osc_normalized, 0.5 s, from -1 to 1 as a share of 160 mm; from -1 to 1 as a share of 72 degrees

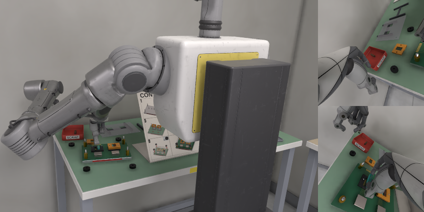R 500 210 56, 0 1 -100, 96 -26 0, 14, tips 16 30 122, 18 71 124, 7 48 70, -11 45 62. L 656 334 76, 0 0 -100, -73 68 0, 21, tips 15 -25 122, 17 -77 124, 7 -47 80, -11 -43 71. Base. Camera -638 564 589, 83 -48 -30, -49 -87 4

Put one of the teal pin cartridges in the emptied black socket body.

[-0.009, -0.008, -0.051, -0.001, 0.001, -0.007, 1.00, 0.000, 0.000, 0.000, 0.000, 0.000, 0.000, 0.000, 0.000, 0.000, 0.000, 0.000, 0.000, 0.000, 0.000, 0.000, 0.000, 0.000, 0.000, 0.60, 0.000, 0.000, 0.000, 0.000, 0.000, 0.000, 0.000, 0.000, 0.000, 0.000, 0.000, 0.000, 0.000, 0.000, 0.000]
